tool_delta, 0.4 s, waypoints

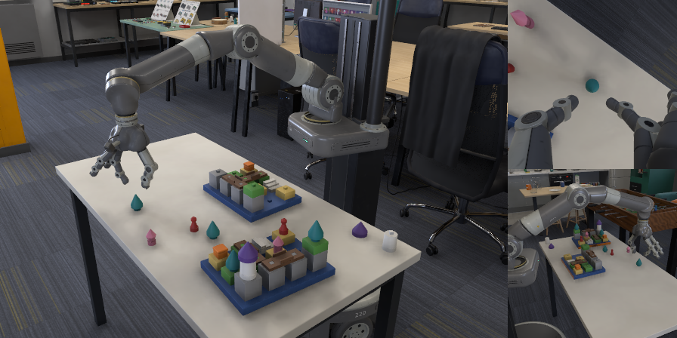R -352 584 1197, 0 100 1, -92 0 39, 49, tips 0 -37 176, 30 124 157, 0 35 178, -30 125 157. Base. Camera 684, 0 42 91, 100 0 0

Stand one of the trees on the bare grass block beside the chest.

R506501573500501499501t500499500i500500500m500500500r500500501 B500500500
